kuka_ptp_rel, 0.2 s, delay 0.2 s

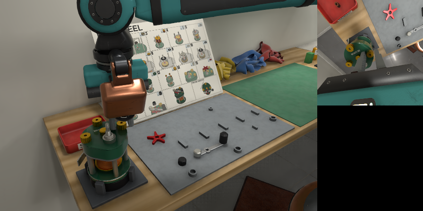R joints -22 17 78 0 84 -101, 778 291 138, 0 0 -100, -83 -55 0, 26. Camera 579 667 409, 26 -83 -49, -96 -29 -2

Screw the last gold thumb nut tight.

PTP_REL {A1 -0.02, A2 -0.02, A3 0.00, A4 0.03, A5 -0.05, A6 -12.04}
